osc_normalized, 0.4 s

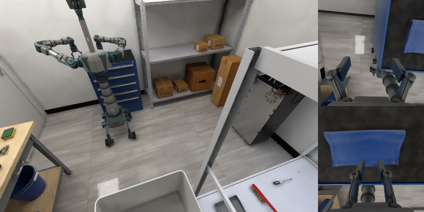R 494 -30 1068, 18 -1 -98, 4 -100 1, 30. L 456 266 1093, 20 0 -98, 4 -100 1, 92. Base. Camera -1567 -236 1785, 72 -20 -67, -30 -95 -3

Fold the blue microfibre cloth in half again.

[0.006, 0.130, 0.030, -0.004, 0.204, 0.000, 0.36, -0.060, 0.226, 0.065, -0.007, 0.204, 0.003, -1.00, 0.000, 0.000, 0.000]
